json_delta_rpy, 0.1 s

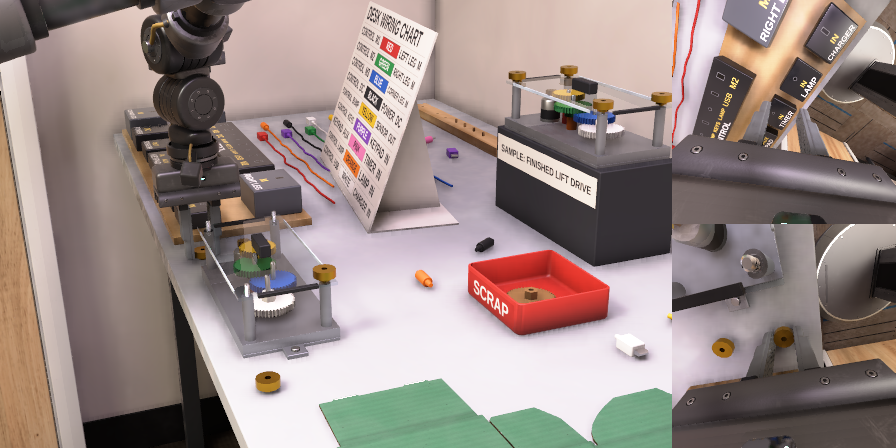R 401 -44 816, 0 0 -100, -100 -4 0, 25. L 434 192 953, 0 0 -100, -94 -33 0, 35. Base. Camera 251 -1207 1272, 27 90 -35, 95 -30 -3

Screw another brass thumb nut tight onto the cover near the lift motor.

{"right": {"position": {"x": -0.1, "y": -0.4, "z": 2.5}, "grip": 0.18}}
